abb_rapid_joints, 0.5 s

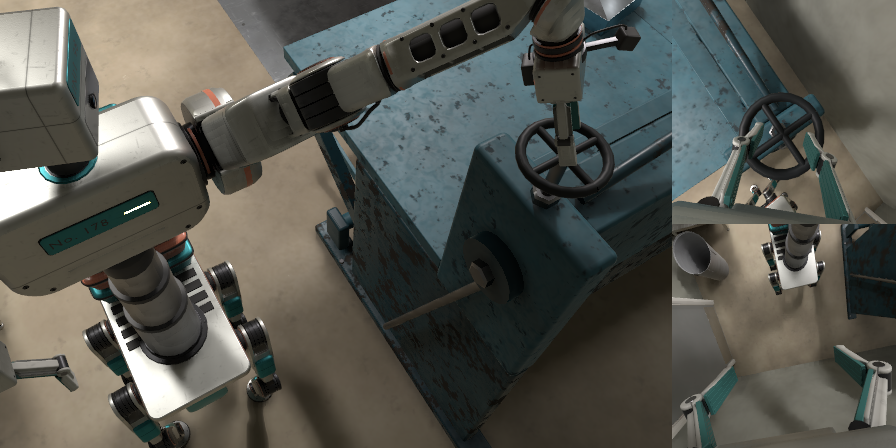R joints 148 30 -107 87 -92 133 -173, 434 -190 1420, 3 1 -100, 1 100 1, 144. L joints 142 12 88 41 13 124 -60, 484 698 1504, 29 23 -93, 70 -71 5, 66. Torso joints 374. Camera 846 76 2300, -44 25 -86, 50 87 0
T_ROB_R: MoveAbsJ [147.8,29.9,-107.2,86.8,-91.8,133.4,-172.6], vmax, fine, tool0;
T_ROB_R: g_MoveTo 143.9;
T_ROB_L: MoveAbsJ [141.7,11.6,88.4,40.8,12.8,123.9,-60.0], vmax, fine, tool0;
T_ROB_L: g_MoveTo 65.9;
Set_torso [374.1];

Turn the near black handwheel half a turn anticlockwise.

T_ROB_R: MoveAbsJ [147.8,29.8,-107.2,86.7,-91.8,133.4,-172.6], vmax, fine, tool0;
T_ROB_R: g_MoveTo 144.0;
T_ROB_L: MoveAbsJ [138.5,15.8,90.0,33.9,5.6,132.9,-61.8], vmax, fine, tool0;
